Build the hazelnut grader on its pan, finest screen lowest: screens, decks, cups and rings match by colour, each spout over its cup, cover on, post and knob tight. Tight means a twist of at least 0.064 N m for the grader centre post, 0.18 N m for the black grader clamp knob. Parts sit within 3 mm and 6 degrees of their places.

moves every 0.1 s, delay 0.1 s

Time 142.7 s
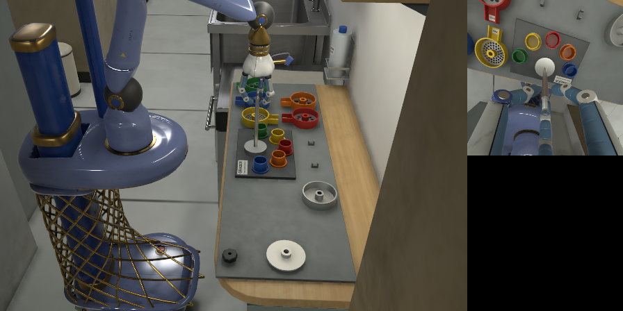C537 R517668541500600500489500401023t500481646i517510647m484510647e440581538

R500500500500447500500
R500500500500448500500
R500500499500464500500
R500500499500484500500
hold
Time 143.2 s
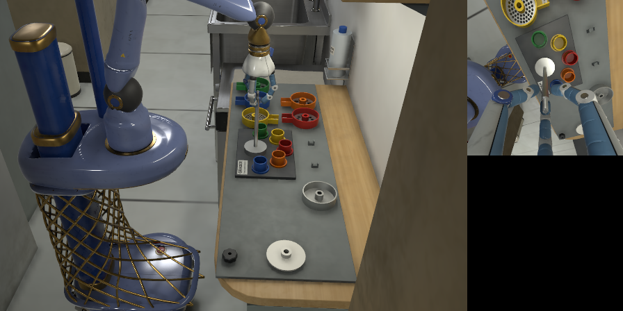C537 R517668541501600500564500423022t500481646i517510647m484510647e439581537

hold
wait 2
R500499501t500504500i496498500m504497500
R500499501500502500500t500505500m505497500
R500500500500503500500i496498500m505497500
R500500499500505500500t500505500i496497500m505497499
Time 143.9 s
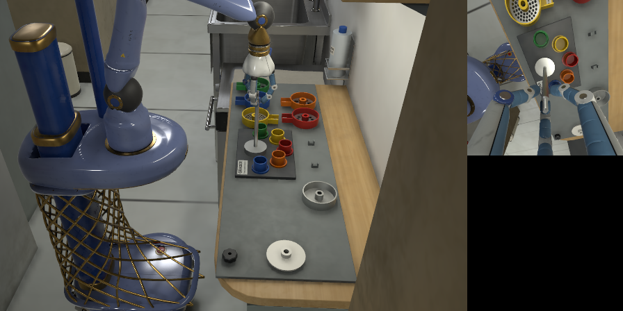C537 R517668541500600500563500422015t500484646i514508647m487508647e439581537

R500500500500510500500t500505500i496497500m505497499
R500499501500515500500t500505500i496497500m505497500
R500500501500521500500t500501499i499499499m501499499
R500500500500526500500t500509495i487493492m513492492
R500500500500528500500t500518488i476487482m524485481
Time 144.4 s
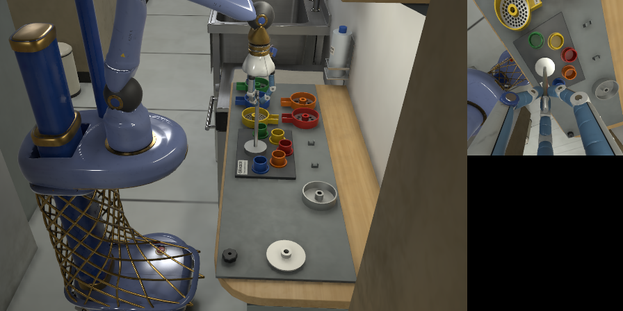C537 R517668541500600500541500409009t500488647i511506647m490507648e440581538

R500500500500528500500t500524484i470484475m530481473
R500499500500528500500t500521487i473487479m526482478
R500498500500529500500t500516491i477491485m519484484
R500498500500529500500i477493485m517483485
R500498500500528500500m517482485
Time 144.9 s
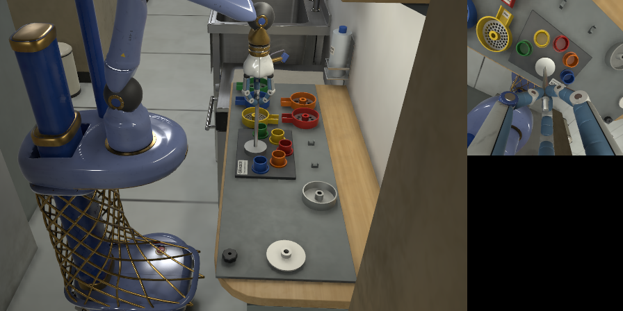C537 R517668542500600500490500400006t500489645i511502646m494509646e440581538

R500498500500528500500i475495485m516481485
R501499500500529500500
R501499500500529500500i474497485m515479485
R500499500500529500500
R499498500500529499500i476499487m515477484
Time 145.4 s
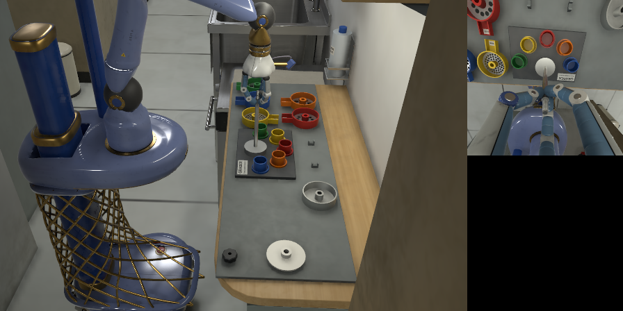C537 R517668542500600500443500418005t500490645i510500645m495510646e440581539

R499498500500528499500i476501487m514475484
R499499500500528500500t501517490i474501486m514473483
R499498500500529500500t501519488i473501484m517471479
R498498501500529500500t501521487i471501482m519469476
R498498502500526500500t501522485i471501481m520467473
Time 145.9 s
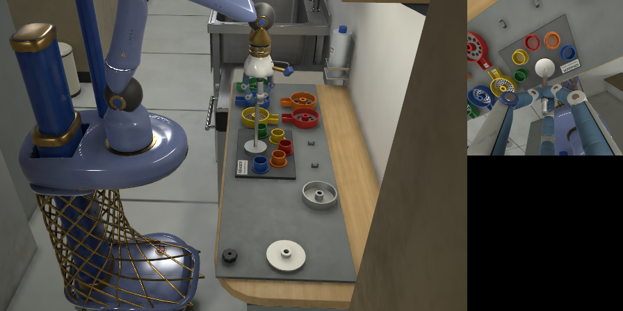C537 R518668541500600500410500457004t500490645i507498644m496511645e440581539

R498498503500517500500t501523485i472502482
Rt501523485i472503483m517466475
Rt501524485i472504484
Rt502524485m508469482
R499500501500500500500t502523485i475491480m506471484
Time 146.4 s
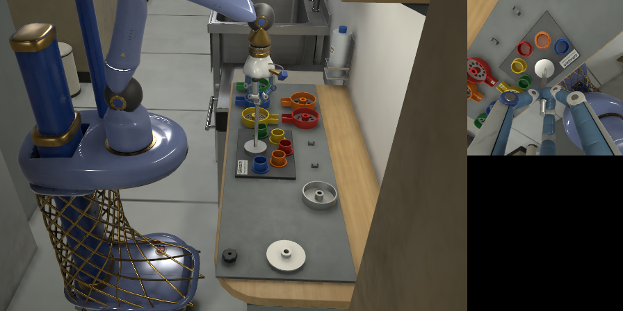C537 R518668541501600500403501477000t500490645i506499643m504507641e439581539

Rt502523485
Rt502523485i475491480m506470485
R500499503t502524484m505472485
R500500501500500500500t500523486m513478483
Rt500523485
hold
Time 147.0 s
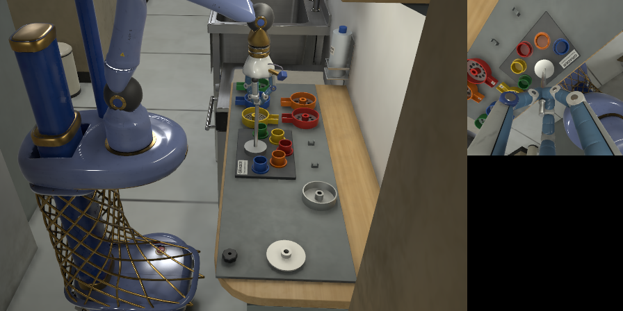C537 R518668540501600500402501478000t500490645i506498643m503506641e439581539

Rm516483483
R500500500500500500500
hold
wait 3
R499499504500498501500t500520487i477494483m514485485
R499498506500497502500t500507494i490501493m501492495
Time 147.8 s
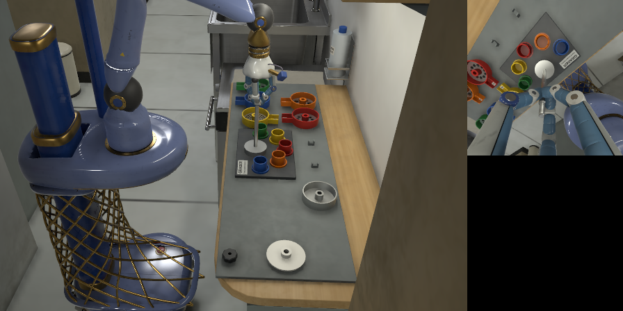C537 R518668540501600500402501478001t500490645i507496643m505507641e439581539

R499498506500497501500t500490500i508512502m482503504
R499498505500498500500t500483501i517516504m473508506
R499499504500498500500i517513505m472508507
R501500501500497500500i512510503m476506504
R501500499500493500500i505504501m490501502
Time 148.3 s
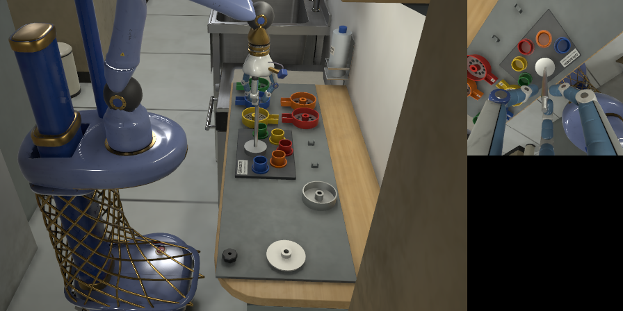C537 R517668542500600500403500474032t500475646i521510646m481514646e440581539

R500499499500488500500m497498500
R499499500500474500500m502498500
R500500500500461500500
R500500500500454500500
R500500500500453500500
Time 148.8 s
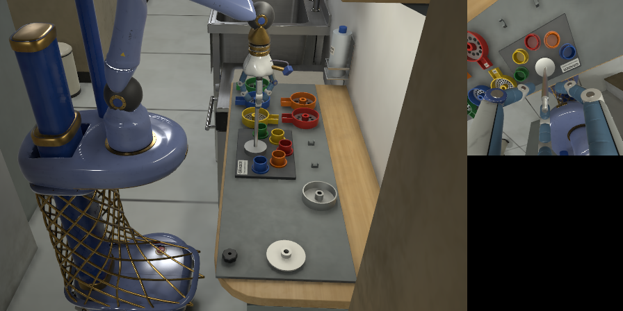C537 R517668542500600500424500435038t500473646i524513647m476514647e440581539

R500500500500453500500
R500499500500453500500
R500499500500453500500
R500500499500456500500
R500500499500472500500
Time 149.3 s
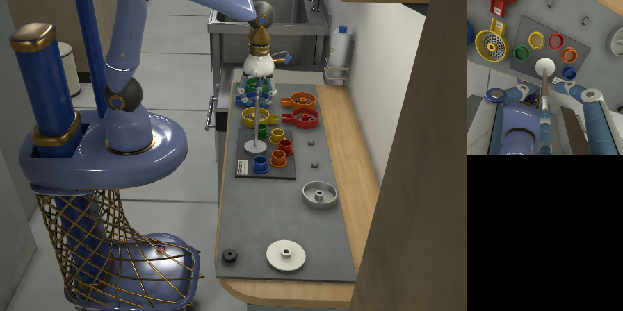C537 R517668541500600500498500400038t500473646i524513647m477514647e440581538

R500500500
R500500501500498500500
hold
R500500500
hold
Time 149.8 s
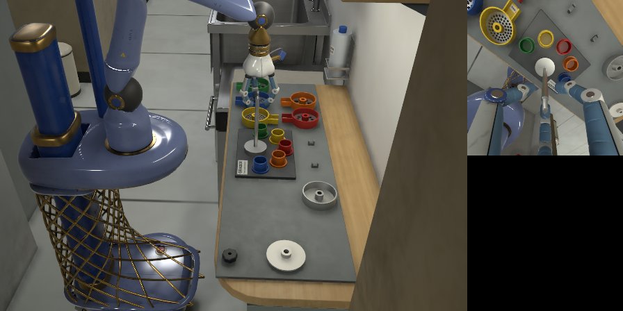C537 R517668541500600500516500401038t500473646i524513647m477514647e440581538

hold
Rt500504500i495498500m504497500
R500500500500501500500
Rt500504500i495498500m504497500
Rt500504501i495497500m505497500
R500499499500501500500t500504501i495497500m505497500
Rt500505500m505497500
